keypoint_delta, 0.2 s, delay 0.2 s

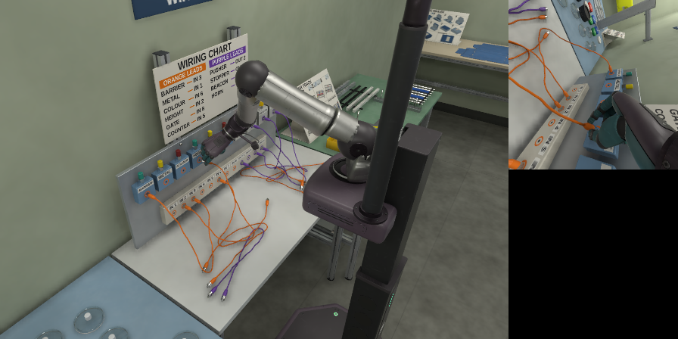R -184 816 1208, -45 83 34, -60 0 -80, 0, tips 7 35 124, 18 55 125, 7 45 63, -10 43 56, -22 42 51. Base. Camera 1055, 0 58 82, 100 0 0

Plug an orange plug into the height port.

R487497489520504507521504518t506515496i501486494m500500500r499500501l500500500 B500500500
